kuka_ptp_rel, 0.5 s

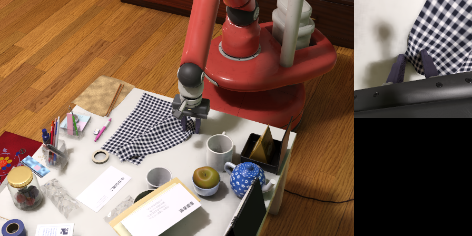R joints -40 33 8 102 -6 45 -4, 414 365 14, 0 0 -100, 81 -58 0, 32. Torso joints 94. Camera 847 1452 1188, -24 -68 -69, -93 36 -2

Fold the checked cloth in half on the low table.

PTP_REL {A1 0.96, A2 0.10, A3 -0.01, A4 -0.18, A5 -0.05, A6 -0.03, A7 -1.05}
GRIP(6.6)
